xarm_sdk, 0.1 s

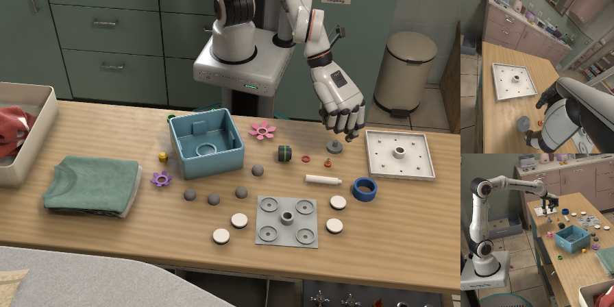R 486 439 82, 0 0 -100, 54 84 0, 39, tips 21 25 176, 21 108 178, 8 62 105, -14 57 94, -30 56 84. Camera 1607 500 1087, -66 -22 -72, -32 95 1
arm.set_servo_cartesian([486.2, 439.1, 81.6, 179.9, 0.0, 147.4])
arm.set_gripper_position(242)
arm.move_thumb(21.1, 24.6, 176.0)
arm.move_index(21.4, 107.8, 177.9)
arm.move_middle(8.5, 61.6, 105.1)
arm.move_ring(-13.7, 57.0, 93.9)
arm.move_little(-29.9, 55.5, 84.3)

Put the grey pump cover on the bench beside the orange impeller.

arm.set_servo_cartesian([491.4, 417.4, 112.5, 179.8, -1.8, 142.7])
arm.move_thumb(21.2, 24.3, 176.1)
arm.move_index(21.3, 108.0, 177.9)
arm.move_middle(8.3, 61.7, 104.8)
arm.move_ring(-13.7, 57.1, 93.9)
arm.move_little(-29.7, 55.4, 84.4)
